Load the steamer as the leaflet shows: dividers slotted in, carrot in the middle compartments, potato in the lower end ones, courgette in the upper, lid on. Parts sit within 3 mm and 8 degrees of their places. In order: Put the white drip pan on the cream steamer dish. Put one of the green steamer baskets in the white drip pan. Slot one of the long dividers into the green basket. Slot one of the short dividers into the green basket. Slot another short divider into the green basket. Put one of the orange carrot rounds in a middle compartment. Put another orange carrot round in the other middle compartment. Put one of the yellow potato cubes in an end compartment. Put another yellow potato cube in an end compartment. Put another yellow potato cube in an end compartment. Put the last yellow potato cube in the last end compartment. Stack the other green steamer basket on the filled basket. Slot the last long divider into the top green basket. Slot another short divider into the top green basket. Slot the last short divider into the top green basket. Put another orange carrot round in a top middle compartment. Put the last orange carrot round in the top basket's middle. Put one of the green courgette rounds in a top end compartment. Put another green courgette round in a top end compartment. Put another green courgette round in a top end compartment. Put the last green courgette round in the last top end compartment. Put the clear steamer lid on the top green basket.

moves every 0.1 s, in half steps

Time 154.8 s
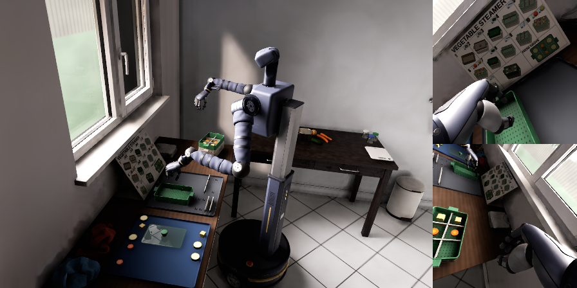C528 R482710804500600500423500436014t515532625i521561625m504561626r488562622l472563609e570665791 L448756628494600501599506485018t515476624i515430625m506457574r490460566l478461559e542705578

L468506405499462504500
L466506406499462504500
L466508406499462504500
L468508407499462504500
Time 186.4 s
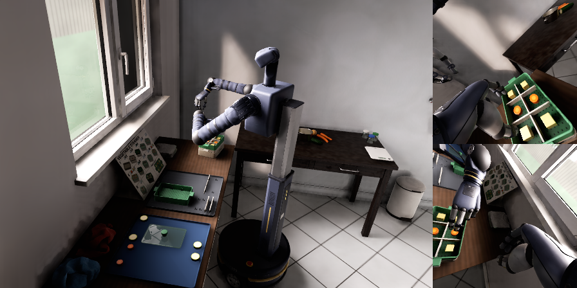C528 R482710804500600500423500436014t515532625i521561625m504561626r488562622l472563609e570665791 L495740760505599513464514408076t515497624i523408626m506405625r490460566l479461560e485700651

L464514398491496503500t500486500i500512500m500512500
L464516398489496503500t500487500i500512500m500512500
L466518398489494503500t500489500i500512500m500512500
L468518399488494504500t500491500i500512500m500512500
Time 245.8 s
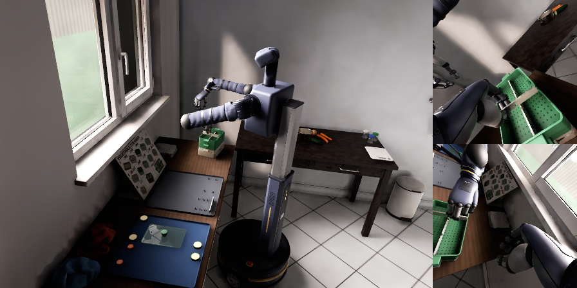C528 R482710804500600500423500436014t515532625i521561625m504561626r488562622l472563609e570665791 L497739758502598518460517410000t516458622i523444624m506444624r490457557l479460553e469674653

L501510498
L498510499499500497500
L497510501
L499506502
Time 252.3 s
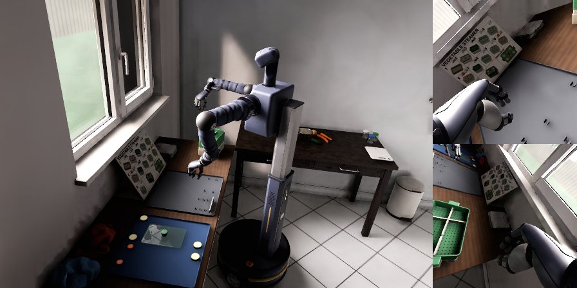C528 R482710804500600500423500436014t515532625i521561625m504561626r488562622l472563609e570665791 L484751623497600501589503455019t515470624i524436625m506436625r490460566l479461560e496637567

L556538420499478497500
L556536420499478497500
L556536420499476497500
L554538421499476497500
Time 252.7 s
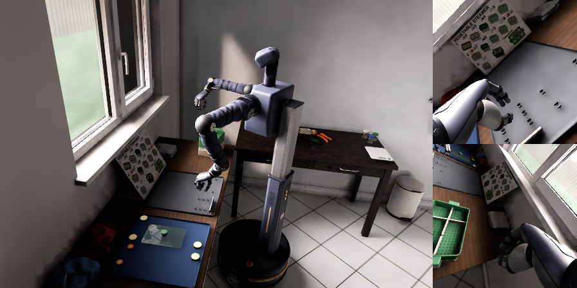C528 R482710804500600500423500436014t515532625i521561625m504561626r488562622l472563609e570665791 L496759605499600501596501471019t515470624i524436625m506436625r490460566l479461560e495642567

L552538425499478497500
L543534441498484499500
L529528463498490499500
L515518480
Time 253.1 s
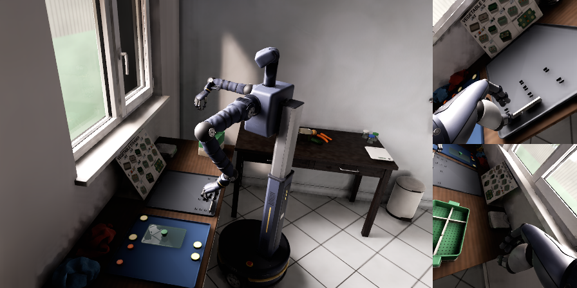C528 R482710804500600500423500436014t515532625i521561625m504561626r488562622l472563609e570665791 L506766592500600500599501483019t515470624i524436625m506436625r490460566l479461560e494651568

L505508491498498499500
L503502499
hold
L500500500
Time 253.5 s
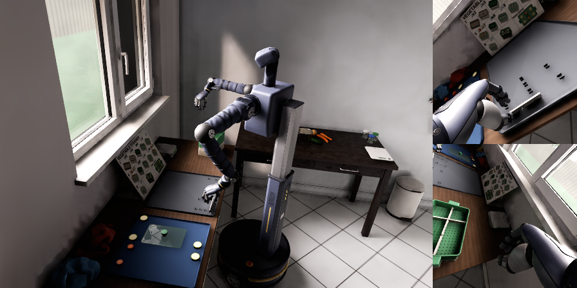C528 R482710804500600500423500436014t515532625i521561625m504561626r488562622l472563609e570665791 L507767591500600500599500484019t515470624i524436625m506436625r490460566l479461560e495652568

hold
hold
L500500500
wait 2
L500518500502500501500t500497500i500503500m500503500
L498534499t500495499i500502499m500502499r500500499
L498536499t500497500i500503500m500503500r500500499e494534511
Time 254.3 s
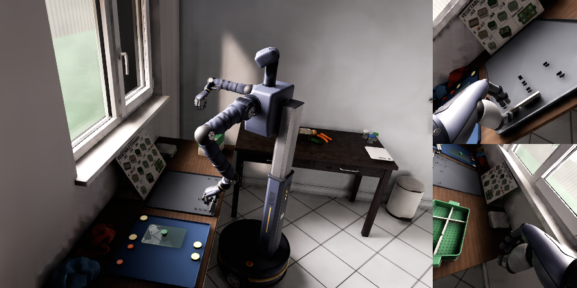C528 R482710804500600500423500436014t515532625i521561625m504561626r488562622l472563609e570665791 L506771591500600500599501484015t515468624i524438625m506438625r490460566l479461560e495656569

L498530499t500494498i500502499m500503499e492528512
L497518501t500501500i500501500m500501500r500500501
Lt500495499i500501500m500502500r500500499
Lt500503501i500500501m500499501r500500501
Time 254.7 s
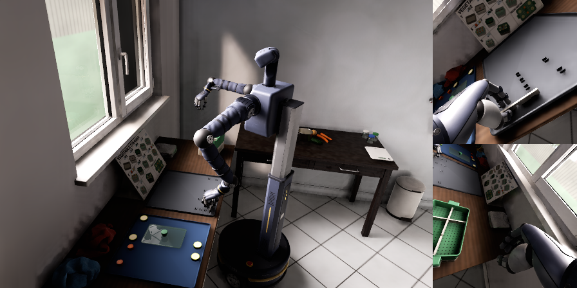C528 R482710804500600500423500436014t515532625i521561625m504561626r488562622l472563609e570665791 L506775591500600500599500484011t515465624i524440625m506440625r490460566l479461560e494660570

Lt500496499i500501500m500502499r500500499l500500499
L500500500501500498500t500503501i500500501m500499500r500500501l500501500
hold
Li500499500
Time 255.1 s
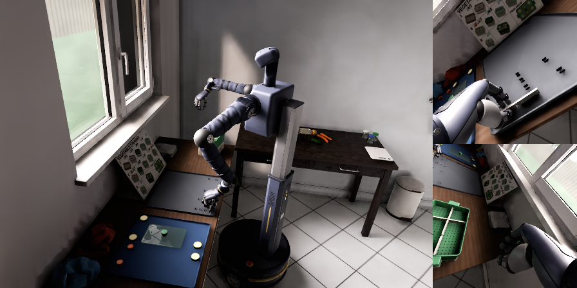C528 R482710804500600500423500436014t515532625i521561625m504561626r488562622l472563609e570665791 L506776591500600501599500484011t515465624i524439626m506440625r490460566l479461560e494660570

hold
Lt500496500i500506499m500503500l500499500
Lt500495500i500505500m500504500r500500499
Lt500495500m500504500
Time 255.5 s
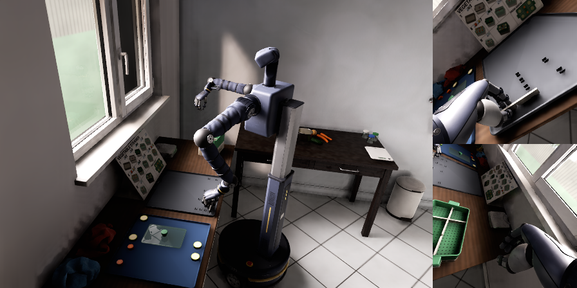C528 R482710804500600500423500436014t515532625i521561625m504561626r488562622l472563609e570665791 L506775591500600501599500484007t515464624i524443625m506442625r490460567l479461560e494660570

Lt500495500i500505500m500504500
Lt500495500i500505500m500504500
Lt499500500i500503500m500505500
Lt500498499m501500500
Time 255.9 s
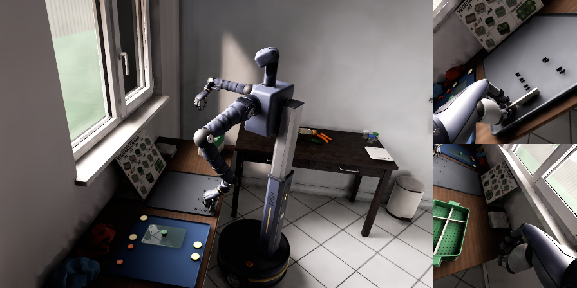C528 R482710804500600500423500436014t515532625i521561625m504561626r488562622l472563609e570665791 L506775591500600501599500484002t515463625i524446626m506446626r490460566l479461560e494660570

Lt500490496i499505498m500502498l500500499
Lt502481493i498507497m500504497r500500497l500500497
Lt502478492i497510496m499508496l501500497
L502502501r500500497
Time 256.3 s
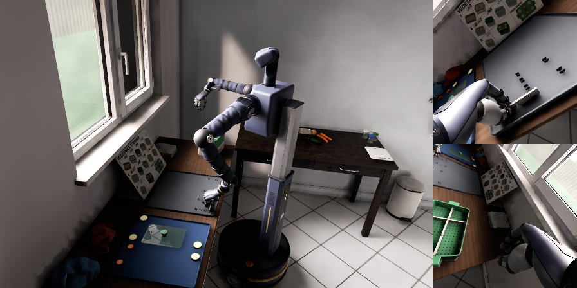C528 R482710804500600500423500436014t515532625i521561625m504561626r488562622l472563609e570665791 L506776591500600501599500484000t515460624i524446626m507446625r490460563l479461557e494660570

Lt502481493r500500497l501499498
L500500500m499508496l501500498
Lr500500497l500500498
Lr500500497l500500498
Ll501502499
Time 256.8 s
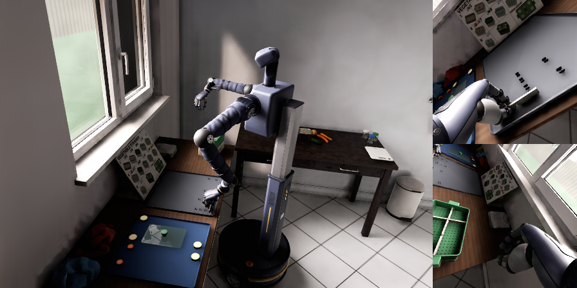C528 R482710804500600500423500436014t515532625i521561625m504561626r488562622l472563609e570665791 L506775591500600501599500484000t515459624i523446626m506445625r490460560l479460554e494660570

hold
hold
hold
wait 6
L499478504
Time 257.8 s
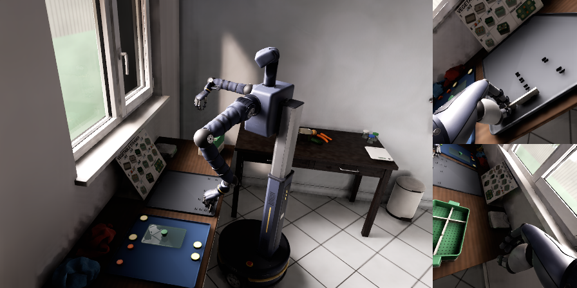C528 R482710804500600500423500436014t515532625i521561625m504561626r488562622l472563609e570665791 L506775591500600501599500484000t515459624i523446626m506445625r491460559l480462554e494660570

L493458515500502500500
L472452541499508502500
L451454566499516502500
L440456579502518501500
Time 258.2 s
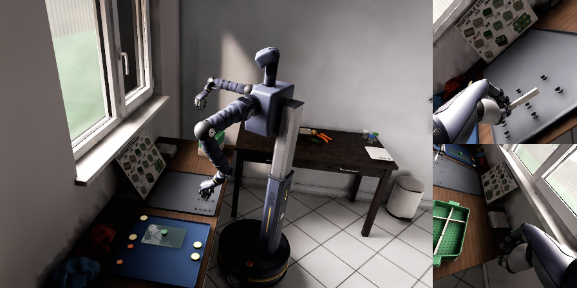C528 R482710804500600500423500436014t515532625i521561625m504561626r488562622l472563609e570665791 L498765601499600500597501476000t515459624i523446626m506445625r491460559l480462554e494649568

L436456584502518501500
L439458583500518500500
L439462581500518500500
L441464582502518501500
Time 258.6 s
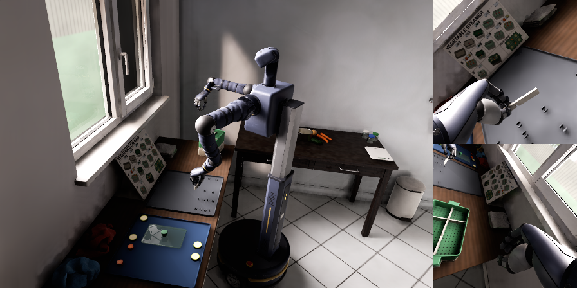C528 R482710804500600500423500436014t515532625i521561625m504561626r488562622l472563609e570665791 L486757617500600500594500465000t515459624i523446626m506445625r491460559l480462554e495642567

L443462582502518501500
L441462584502520501500
L438462585502520501500
L438460585501518503500
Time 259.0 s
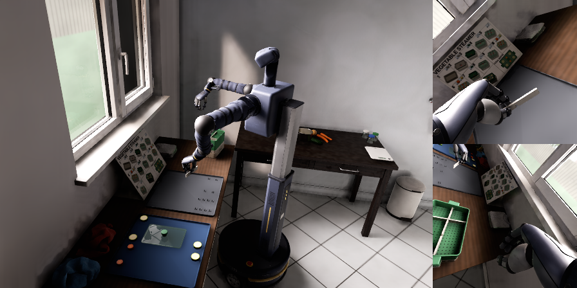C528 R482710804500600500423500436014t515532625i521561625m504561626r488562622l472563609e570665791 L471748638499600502587501450000t515459624i523446626m506445625r491460559l480462554e494642568

L440460585499518502500
L449464589500520500500
L461468592502524501500
L475470601502528501500
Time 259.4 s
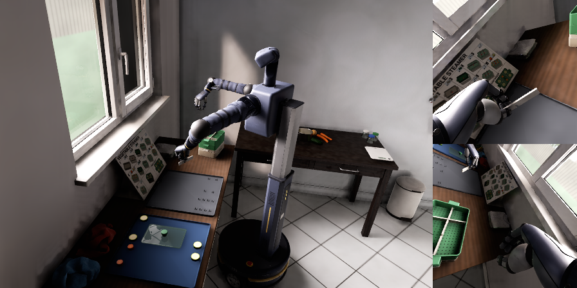C528 R482710804500600500423500436014t515532625i521561625m504561626r488562622l472563609e570665791 L461740658499600502577502436000t515459624i523446626m506445625r491460559l480462554e490649572

L491474609501530503500
L510482609501530503500e459552554
L525488607502530501500e458548562
L536490602502532501500
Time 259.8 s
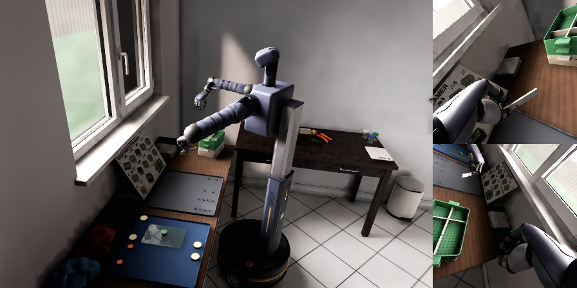C528 R482710804500600500423500436014t515532625i521561625m504561626r488562622l472563609e570665791 L464736683499600503560503420000t515459624i523446626m506445625r491460559l480462554e481661583

L543494599502534501500
L546494597502532501500
L545494599502532501500
L545498599502532501500e469528587
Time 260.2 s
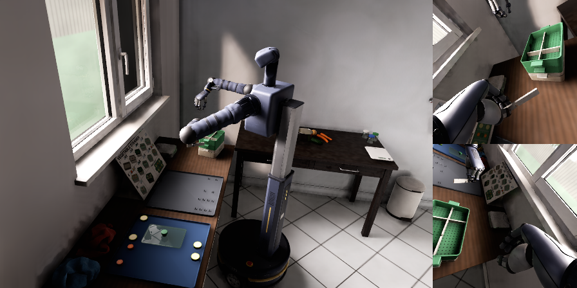C528 R482710804500600500423500436014t515532625i521561625m504561626r488562622l472563609e570665791 L474735704500600504538504408000t515459624i523446626m506445625r491460559l480462554e474670599

L544500601502532501500e474526592
L544496603502532501500e479522596
L544494601502532501500
L544494597502532501500
